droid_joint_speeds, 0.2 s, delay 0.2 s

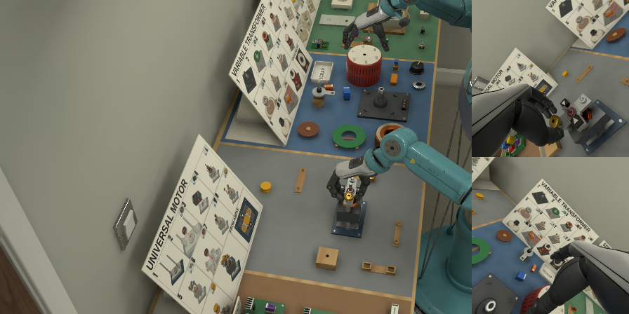R joints 9 18 -15 125 7 -92 22, 419 -209 1048, 0 0 -100, 100 0 0, 96, tips 15 -12 123, 21 106 124, 4 106 125. L joints -5 42 -12 122 16 -69 31, 390 323 989, 2 10 -99, -100 -1 -2, 29, tips 15 -24 124, 24 -68 125, 6 -69 126. Torso joints 486. Base. Camera 262 1402 2280, 25 -65 -72, -96 -26 -10

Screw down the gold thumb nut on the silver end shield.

[0.00, 0.00, 0.00, 0.00, 0.00, 0.00, 0.00, 0.00, 0.000, 0.000, 0.000, 0.000, 0.000, 0.000, 0.000, 0.000, 0.000, 0.00, 0.00, 0.00, 0.00, 0.00, 0.00, 0.00, 0.55, 0.000, 0.000, 0.000, 0.000, 0.000, 0.000, 0.000, 0.000, 0.000, 0.000, 0.000, 0.000, 0.00]
